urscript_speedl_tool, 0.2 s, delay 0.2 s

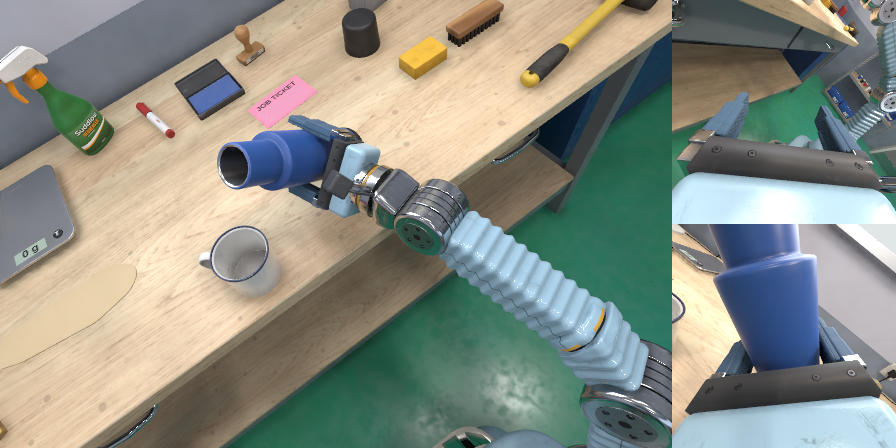R -149 459 386, -82 0 58, 41 -71 57, 79. L -300 639 -87, 39 36 85, 88 -43 -22, 94. Camera 1487, -16 86 49, 98 18 0

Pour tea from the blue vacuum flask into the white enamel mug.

speedl(in_tool([0.002, -0.036, 0.019, -0.03, -0.04, -0.44]), a=5) # right
rq_move(103) # right
speedl(in_tool([0.000, 0.000, 0.000, 0.00, 0.00, 0.00]), a=5) # left
rq_move(0) # left
